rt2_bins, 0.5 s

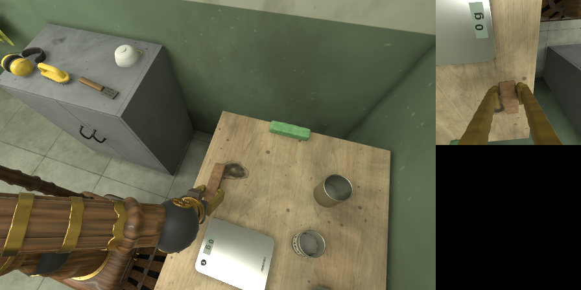R 478 334 70, -2 41 -91, -100 -6 0, 38. Camera 612 200 804, -21 38 -90, 94 32 -8

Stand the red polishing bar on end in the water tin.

0 126 145 155 73 125 129 255
